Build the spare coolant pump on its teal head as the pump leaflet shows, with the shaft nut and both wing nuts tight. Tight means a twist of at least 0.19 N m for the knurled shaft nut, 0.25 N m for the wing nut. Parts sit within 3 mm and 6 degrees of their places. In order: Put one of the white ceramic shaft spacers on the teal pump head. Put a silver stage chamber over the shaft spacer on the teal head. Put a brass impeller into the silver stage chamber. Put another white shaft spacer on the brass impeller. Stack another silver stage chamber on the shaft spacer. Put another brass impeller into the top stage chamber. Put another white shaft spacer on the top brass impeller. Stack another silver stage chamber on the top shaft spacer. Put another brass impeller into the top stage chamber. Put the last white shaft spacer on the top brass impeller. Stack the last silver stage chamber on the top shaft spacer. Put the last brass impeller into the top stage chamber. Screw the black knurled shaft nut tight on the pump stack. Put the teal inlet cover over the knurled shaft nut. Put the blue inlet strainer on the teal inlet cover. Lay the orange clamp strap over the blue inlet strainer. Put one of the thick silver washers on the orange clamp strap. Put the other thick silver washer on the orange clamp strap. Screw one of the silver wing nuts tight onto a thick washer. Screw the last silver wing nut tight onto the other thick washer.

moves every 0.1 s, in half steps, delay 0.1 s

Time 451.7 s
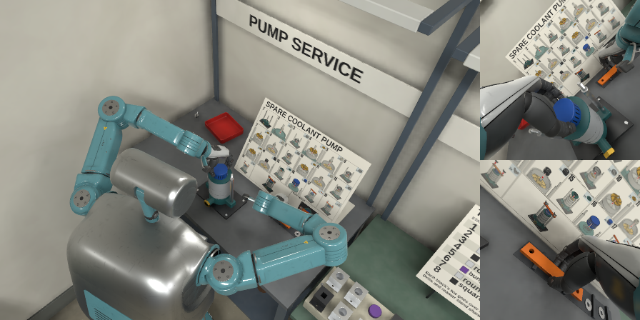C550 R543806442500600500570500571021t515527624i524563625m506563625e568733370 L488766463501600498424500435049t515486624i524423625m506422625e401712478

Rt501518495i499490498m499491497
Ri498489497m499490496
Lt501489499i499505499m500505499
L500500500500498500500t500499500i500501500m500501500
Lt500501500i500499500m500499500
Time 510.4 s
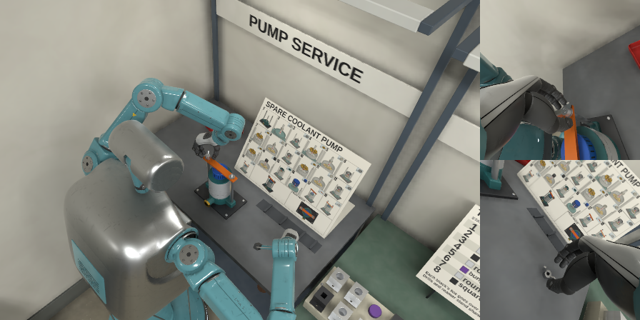C550 R547798399500600500546500589036t515522624i524573625m506572625e523747306 L476759474500600500594500466027t515476624i524434626m506433626e434687472

Lt500495500i500506500m500506500
Lt500495500i500506500m500506500
Lt500495500i500506500m500506500
Lt500495500i500501500m500506500
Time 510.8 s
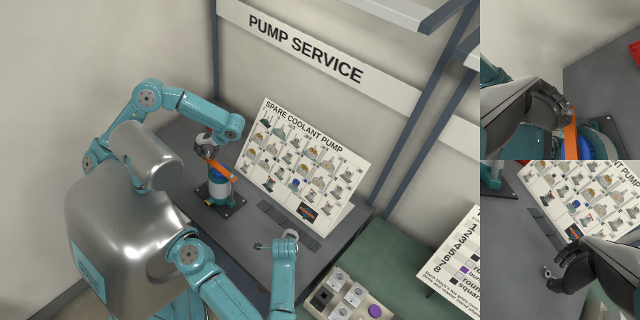C550 R547798399500600500546500589036t515522624i524573625m506572625e523747306 L476759474500600500594500466015t515470625i524440626m506441626e434687472

Lt500495500i500500499m500506500
Lt500494498i499507498m500504498
Lt502481493i498514495m499509494
Lt503470487i496519493m498515491
Lt504467485i496520492m498516491
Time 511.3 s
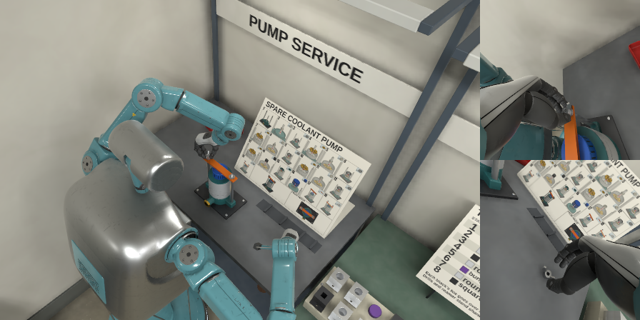C550 R547798399500600500546500589036t515522624i524573625m506572625e523747306 L476759474500600500594500466009t515466624i525442626m507444626e434687472

Lt505468485
Li495520492m503511494
Lt505468484
hold
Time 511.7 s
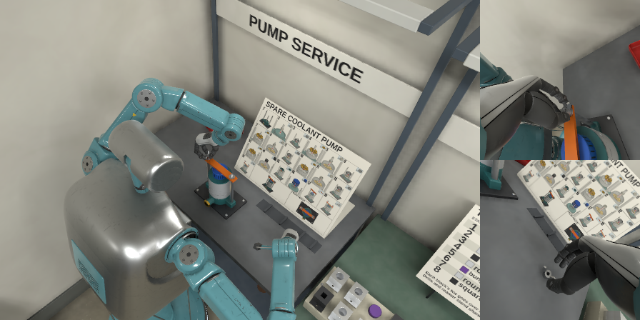C550 R547798399500600500546500589036t515522624i524573625m506572625e523747306 L476759474500600500594500466003t514465624i529446625m503448624e434687472

hold
Lt506470485i489519490
hold
hold
